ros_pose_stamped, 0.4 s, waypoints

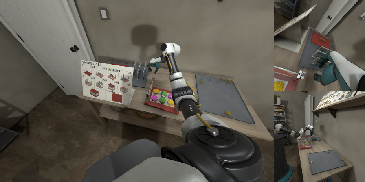R 567 -442 175, 0 0 -100, 84 54 0, 24, tips 15 27 125, 24 66 126, 6 67 126, -10 41 66, -21 39 60. Base. Camera 69 -36 638, 58 -30 -75, -45 -89 1
pose: {position: {x: 0.5674, y: -0.4420, z: 0.1750}, orientation: {x: -0.481, y: -0.877, z: -0.001, w: 0.000}}
gripper: {position: 0.0243}
thumb: {thumb_x: 0.0153, thumb_y: 0.0271, thumb_z: 0.1246}
index: {index_x: 0.0238, index_y: 0.0663, index_z: 0.1259}
middle: {middle_x: 0.0060, middle_y: 0.0665, middle_z: 0.1255}
ring: {ring_x: -0.0102, ring_y: 0.0406, ring_z: 0.0660}
little: {little_x: -0.0212, little_y: 0.0387, little_z: 0.0598}
base: {forward: 0.0000, left: 0.0000, turn_left: 0.000}

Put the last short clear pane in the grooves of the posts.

pose: {position: {x: 0.5740, y: -0.4469, z: 0.1689}, orientation: {x: -0.481, y: -0.877, z: -0.002, w: 0.004}}
gripper: {position: 0.0244}
thumb: {thumb_x: 0.0154, thumb_y: 0.0270, thumb_z: 0.1246}
index: {index_x: 0.0238, index_y: 0.0664, index_z: 0.1258}
middle: {middle_x: 0.0060, middle_y: 0.0666, middle_z: 0.1255}
ring: {ring_x: -0.0102, ring_y: 0.0408, ring_z: 0.0654}
little: {little_x: -0.0209, little_y: 0.0386, little_z: 0.0599}
base: {forward: 0.0658, left: -0.0405, turn_left: 0.170}
